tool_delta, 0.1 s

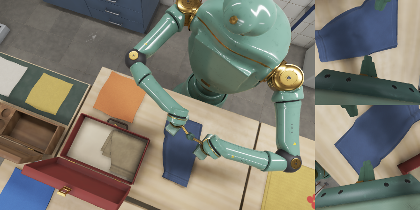R 100 960 170, 9 99 -9, -67 0 -74, 0. L 200 961 84, -9 99 9, 67 0 74, 0. Base. Camera 1060, 0 96 29, 100 0 0

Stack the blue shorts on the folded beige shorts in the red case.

R501500500500500500503 L499500500500500500503 B522447560
